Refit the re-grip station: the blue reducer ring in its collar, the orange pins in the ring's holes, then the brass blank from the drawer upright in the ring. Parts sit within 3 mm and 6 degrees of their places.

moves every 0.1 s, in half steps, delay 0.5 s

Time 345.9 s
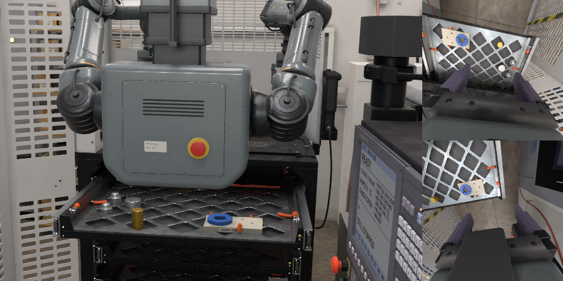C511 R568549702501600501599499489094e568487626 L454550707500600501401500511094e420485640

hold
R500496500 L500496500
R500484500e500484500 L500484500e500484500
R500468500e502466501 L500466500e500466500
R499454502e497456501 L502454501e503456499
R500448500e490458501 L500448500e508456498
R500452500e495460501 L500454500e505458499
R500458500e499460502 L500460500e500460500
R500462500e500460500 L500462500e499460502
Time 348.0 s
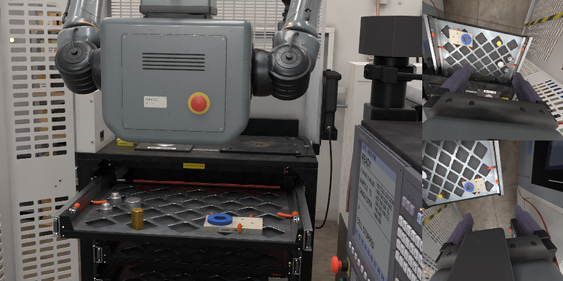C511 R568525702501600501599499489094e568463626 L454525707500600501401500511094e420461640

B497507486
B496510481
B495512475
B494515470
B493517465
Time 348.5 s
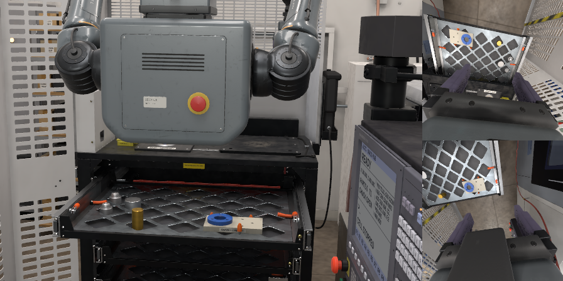C511 R568524702501600501599499488094e568463626 L455525707500600501401500512094e420461640

B491520460
B490522454
B490525450
B490527446
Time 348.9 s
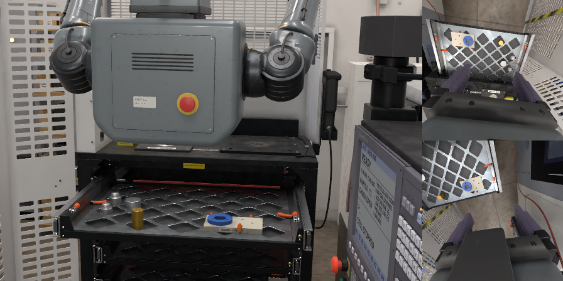C511 R572524694501600501598499482094e567463620 L459525708500600501402500518094e421461642

B489529441
B488531437
B487532434
B486534431
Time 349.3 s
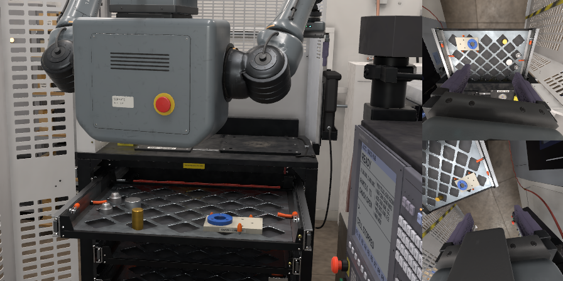C511 R579525679501600501595499469094e564463606 L469525707500600501405500531094e422461647

B486536428
B486538425
B486539422
B485539420
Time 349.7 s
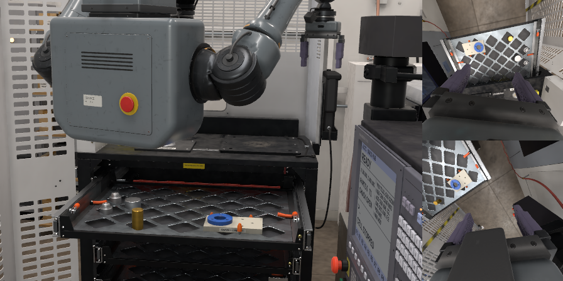C511 R585524656501600500588499452094e557463588 L482525704500600501412500548094e424461654

B485540419
B484541418
B484542417
B485541416
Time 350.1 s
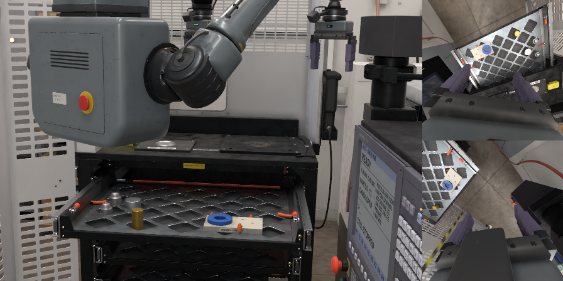C511 R586524628501600500574499433094e544463568 L496525698500600501425500567094e429461661

B485541416
B484542417
B484542418
B485541418
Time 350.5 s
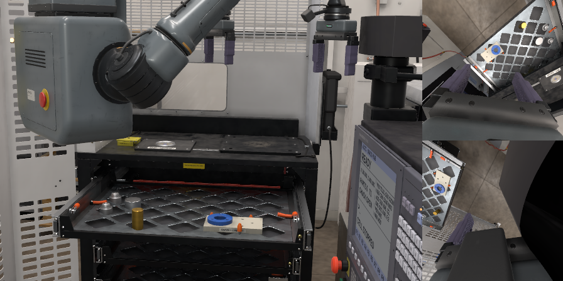C511 R579524596501600500555499417094e524463549 L510525686500600500445500583094e436461668

B485540419
B485539421
B486537424
B486536426
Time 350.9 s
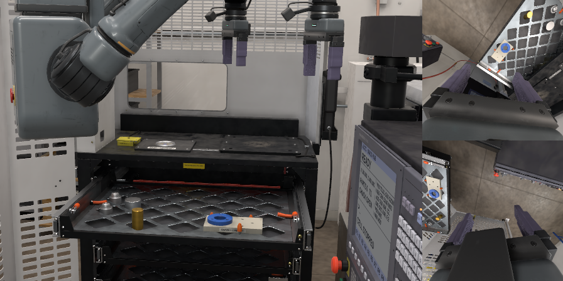C511 R565525567501600500532499405094e499463535 L521525672500600500468500595094e445461673

B486535429
B487534432
B488532436
B488530439
